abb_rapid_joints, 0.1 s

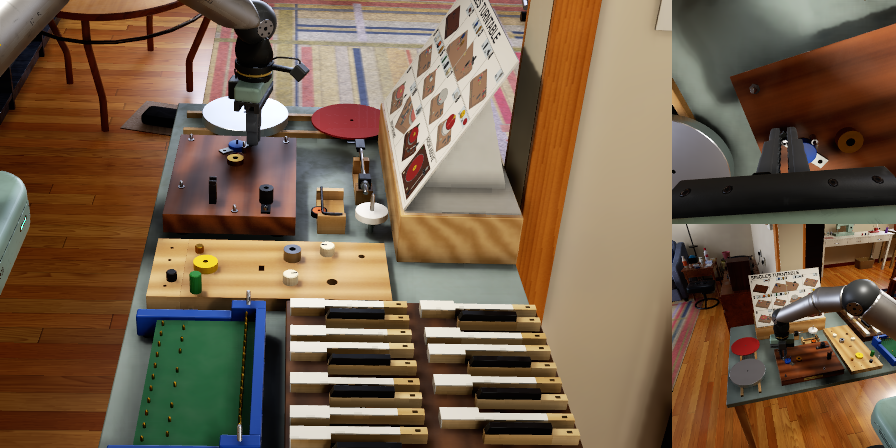R joints -56 55 -19 73 19 55 45, 490 453 826, 0 0 -100, -21 -98 0, 7. Torso joints 485. Base. Camera 542 -1275 1673, 5 86 -51, 100 -4 5
MoveAbsJ [-56.2,54.6,-19.3,73.4,19.4,55.2,45.5], vmax, fine, tool0;
g_MoveTo 7.2;
Set_torso [484.6];
Set_base [0.0,0.0,0.0];

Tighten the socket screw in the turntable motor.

MoveAbsJ [-56.4,54.4,-19.4,73.8,19.6,54.9,46.4], vmax, fine, tool0;
g_MoveTo 0.0;
Set_base [0.0,0.1,0.0];
